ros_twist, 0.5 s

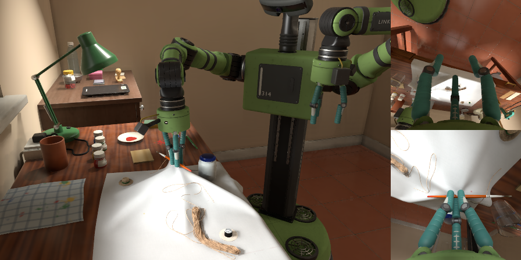R 615 -123 824, 5 8 -100, 14 -99 -7, 10. L 420 198 945, 0 0 -100, -6 100 0, 58. Camera 1219 288 1202, -80 -47 -37, -50 86 0

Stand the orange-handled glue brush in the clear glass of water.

right_twist: {linear: {x: -0.072, y: -0.033, z: 0.151}, angular: {x: 0.59, y: -0.29, z: -0.09}}
right_gripper: {position: 0.005}
left_twist: {linear: {x: 0.000, y: 0.000, z: 0.000}, angular: {x: 0.00, y: 0.00, z: 0.00}}
left_gripper: {position: 0.058}
